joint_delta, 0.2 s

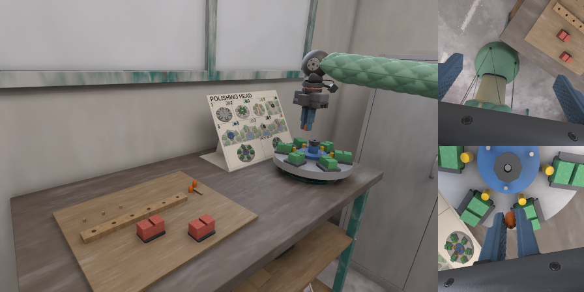R joints 90 115 -83 110 92 -96 119, 378 -827 185, 0 0 -100, -84 54 0, 13. L joints 118 25 -80 98 -61 106 -100, 637 -24 532, 0 0 -100, 0 -100 0, 110. Torso joints 642. Camera 272 71 401, 42 -84 -33, -89 -45 4

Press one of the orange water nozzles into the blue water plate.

R492504470489486536484493 L500500500499500501500500 T499
